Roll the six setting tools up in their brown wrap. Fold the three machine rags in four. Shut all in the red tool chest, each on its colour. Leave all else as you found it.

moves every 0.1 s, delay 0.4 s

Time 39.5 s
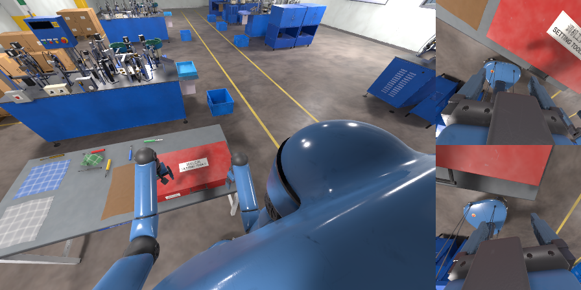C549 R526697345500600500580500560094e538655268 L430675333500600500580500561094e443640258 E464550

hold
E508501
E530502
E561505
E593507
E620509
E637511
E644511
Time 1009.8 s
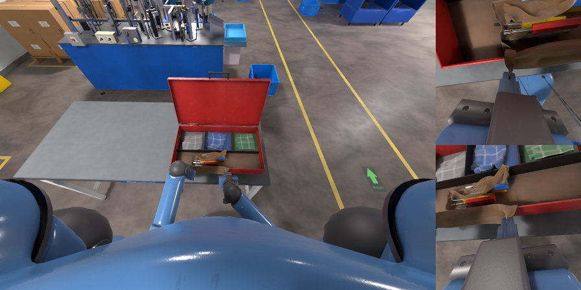C558 R513701326492574566600506506002e572649229 L461702324504597524595505468005e446651231 E500558

hold
hold
R500496496500499499500 L500493498500502501504
R500492492500499499505 L500485495500503501500
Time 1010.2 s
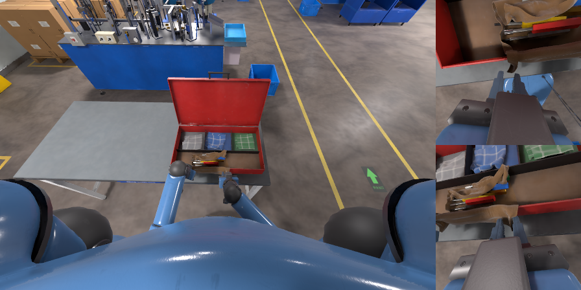C558 R513701326492574566600506506022e572649229 L461702324503597524595505468022e446651231 E500558

R501490490500499499500 L500481495501504501500
R503489491500498498500 L499481496501505501500
R503489495498495496500 L499484499500507501500
R501489500496492494500 L500489502499508501500
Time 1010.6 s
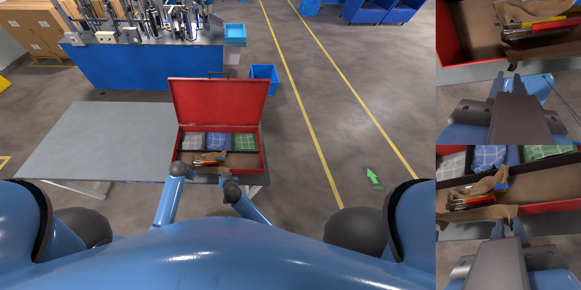C558 R513701325492575566600505506022e572649228 L461701324503597524594505467022e446651231 E500558

R501489505494490493500 L499491505499509501500
R502490508493490493500 L498492508500510501500
R503490510493490493503 L498494511500510502503
R503490512493490493500 L498495513499510502500
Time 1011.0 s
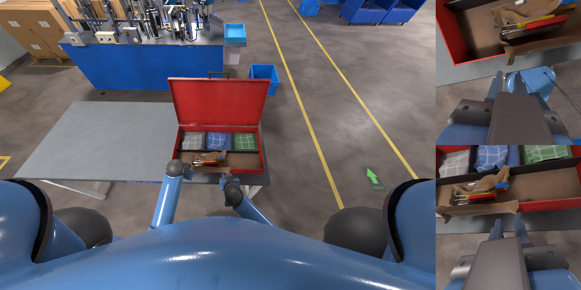C558 R514696322492576565599502511027e574648227 L461693323504597524591507459026e446651230 E500558

R503491514493490493500 L498495514499510501500
R503493514493489493497 L499496514500510501500
R502495513493489493500 L499497513500510502503
R502497512494489493500 L499499512499510501497
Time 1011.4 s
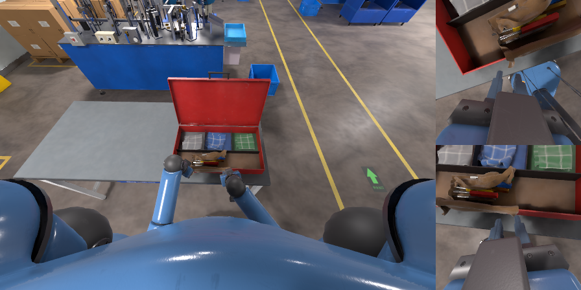C558 R515691324491582556596493526027e569650229 L460689326505597523584509446026e447652235 E500558

R502499513495488495500 L500500513499510501500
R502500513495488496500 L500500512498510501500
R502500514494488496500 L500500512498510501500
R501500516494487497500 L501501513498510501500
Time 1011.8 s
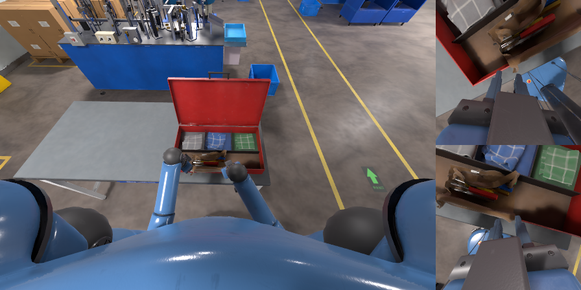C558 R516688331491589545589487543027e561652237 L460688332506597521574510434029e448652242 E500558

R501501517495487497500 L501501513498510500500
R502501516495487497504 L501501512498510500500
R502501515495487497500 L500502512498510501500
R502501515495488496500 L500502512498510501504
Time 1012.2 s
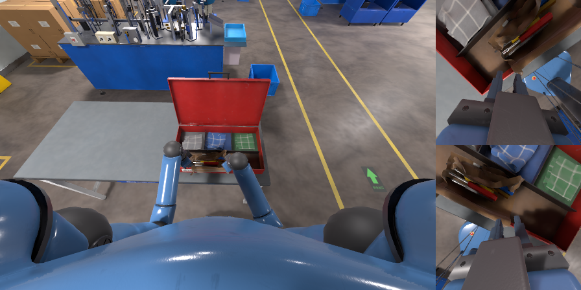C558 R517688337490593536578485560027e556652246 L460688337508598518562509422026e448652250 E500558

R502501515495488496497 L501502512498509501500
R502501514495487497500 L501503512498509501500
R502501514495487497500 L500503511498510500500
R502501515495487497500 L500503511498510500500
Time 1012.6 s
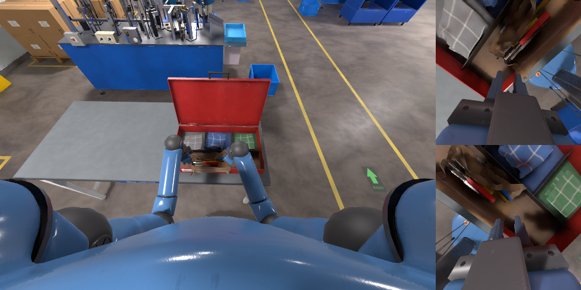C558 R517688344488596526563487576031e552651256 L460689343510599513549506413026e449651258 E500558

R501502515496487499500 L501503511499509500500
R501503514497487500500 L502503511499509499500
R502504513497486500500 L502505510499508499500
R502505512496486500500 L502506509499508499503
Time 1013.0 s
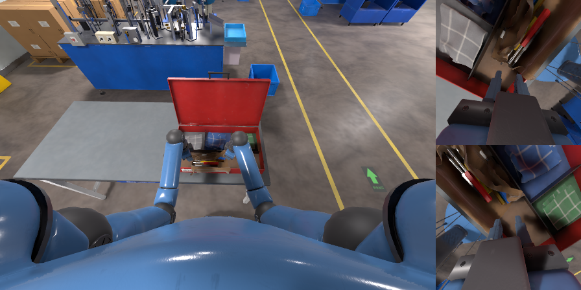C558 R518689351489598516546491588030e549649267 L460690348511599508536504407030e449650265 E500558

R501506511497488500500 L503507508498508499500
R501507510498489500500 L503506508499507499500
R501506508498491500500 L502504505499505499500
R500503505498494501500 L501502503500504500495
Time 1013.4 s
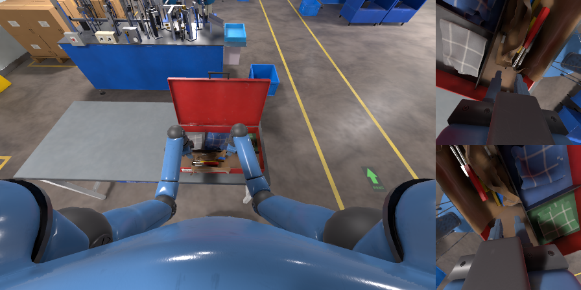C558 R519691357488599508527496596028e547646277 L461692353512599504522501403030e449648272 E500558

R500501502 L501501501
R501499501500499500500 L501500500
L500500500500500500505
R500500500
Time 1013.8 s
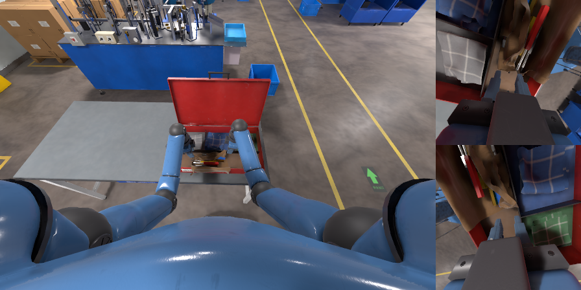C558 R519694362487599501510500600028e546643284 L462695356514599500512499401033e450646276 E500558

hold
hold
hold
R499500500500504500500 L500499500499495500500
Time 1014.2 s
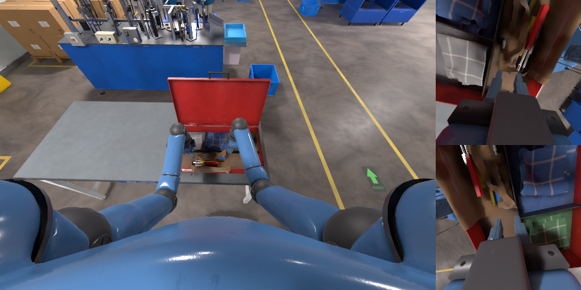C558 R519694363486599499507501600028e546642286 L462695357514599500510499400028e450646277 E500558

R499500501500509499505 L501499500499491500500
R498500501499512499500 L501500500499487500500
R497500502499514499500 L501500500499484500500
R497500502499514499500 L501500501499484500500
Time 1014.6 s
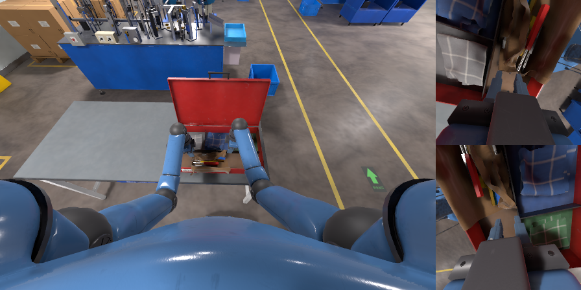C558 R519694362486599500508501600028e546642285 L462695357514599500511499401028e450646277 E500558

R498500501499515500500 L501501501498484501500
R498501501499515500500 L501501501498483501500
R498501501499515499500 L501501501499483500500
R498500501499515499500 L501501500499483500500
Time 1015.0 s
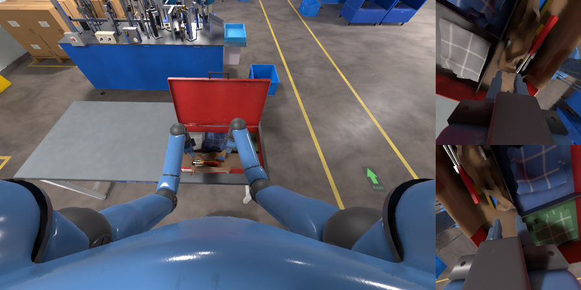C558 R518694363488599501527502596033e545642286 L463695357514599502532497405028e450646276 E500558

R499500501499515499500 L501501500498484500500
R498501501499515499500 L501501500498484500500
R497501501500515499500 L501501500499483500500
R498501501500515499500 L502502500499483500500
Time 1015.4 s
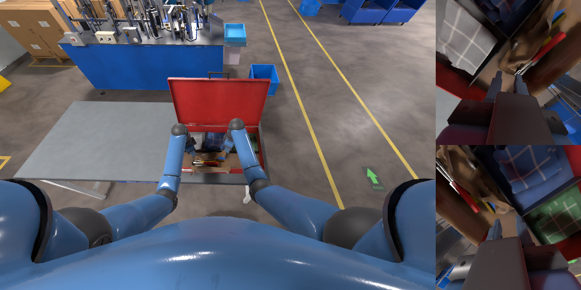C558 R517695364489599502548503587033e545642286 L463696358512599502555495417028e450646276 E500558

R499501501499514500500 L502502500498484501500
R498501501499514500500 L501501500499484501500
R498501501499514500500 L501501501499483500500
R498501502500514500500 L502502501499483499500
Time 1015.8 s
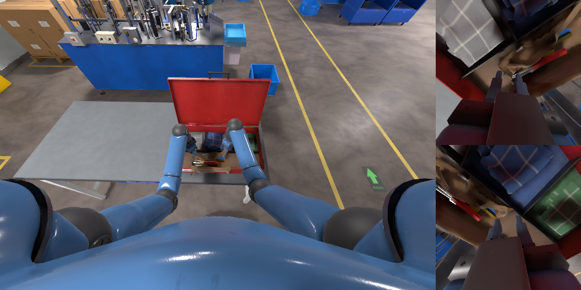C558 R516695364492600503568503574033e544642286 L463697358512599503575493434028e450646276 E500558

R498501502500514499504 L502502501500484500500
R498501501500514499500 L501502501500484500500
R499501501500514500500 L501502501499483500504
R499502501500514500500 L502502500499483500500
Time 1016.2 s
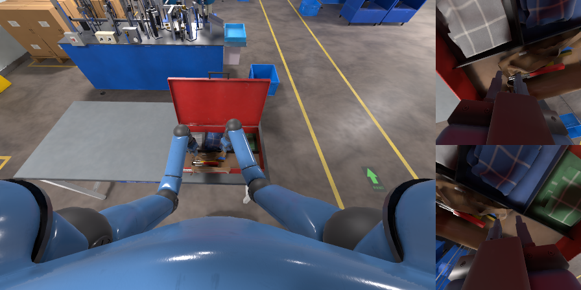C558 R516696365492600504582504557033e543641286 L464698358510599504589493456028e451646276 E500558

R498502502500513500500 L502503501499484500500
R498502501500513500500 L502503501499484500497
R498502501499514500500 L502503501500483500500
R498503501499514500500 L502503500500483500500
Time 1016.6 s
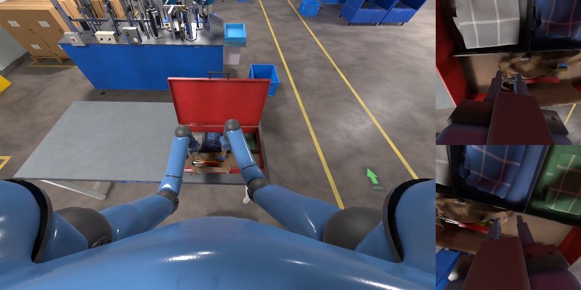C558 R515697365494600505593504537037e543641286 L465699359509599505598492480031e451646276 E500558

R498502501500513500503 L502503500499484500507
R498502500500513500500 L502503500499485500500
R498502501500511500500 L501503500500487500500
R499502501500508500500 L501503500500490500500
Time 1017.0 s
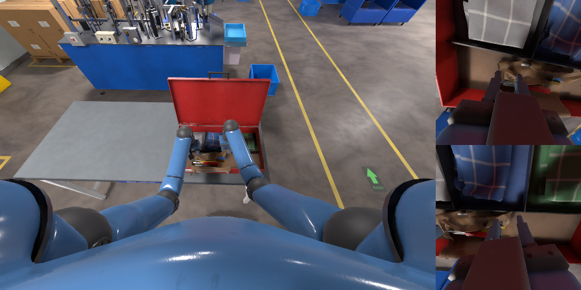C558 R514698366495600505599504517037e542641287 L465700359507600507600492506031e452647275 E500558

R500501500500506500496 L501502500499493500500
R500500500500504500500 L501500500500496500500
hold
hold
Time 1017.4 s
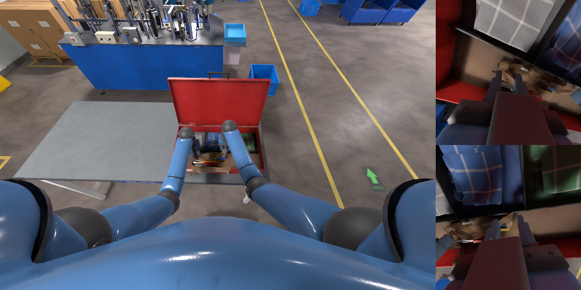C558 R513699366497600506600504499040e541640288 L466702359506600507596492528029e452647275 E500558

hold
hold
hold
R500501500499500499500 L500501501
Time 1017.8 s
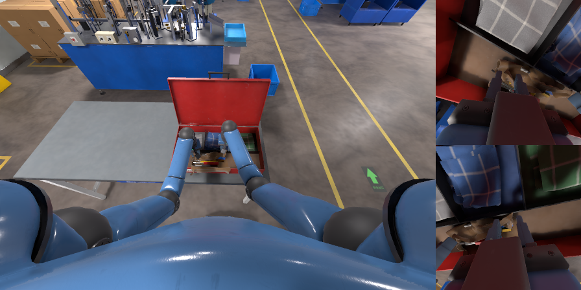C558 R513699366497600506600504494036e541640288 L466702359505600508594492532029e452647275 E500558

R499502501 L500503501500500500505
R499503502498499499500 L500505501
R499503502497499499500 L500507501
R499504502497500499500 L500507501
R500505501498500498500 L500507500499500500500
R500504500 L500507500
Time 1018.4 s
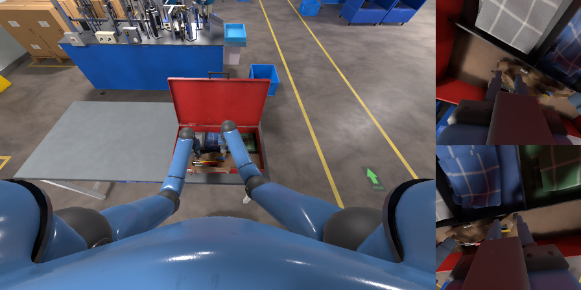C558 R513700367498600505600502494036e541640288 L466703359505600507594492532029e452646276 E500558

R500504500499500499500 L500507500
R500505500 L500506500
R500505500 L500506500500500500503
R500505499 L500506500
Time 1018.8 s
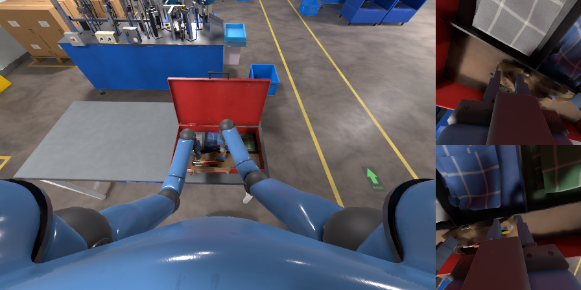C558 R512702367500600501600500495036e539638292 L466706360505600507594493532034e453646276 E500558

R500504500 L500505500
R500503500 L500504500501500500495
R500502500 L500503500
hold
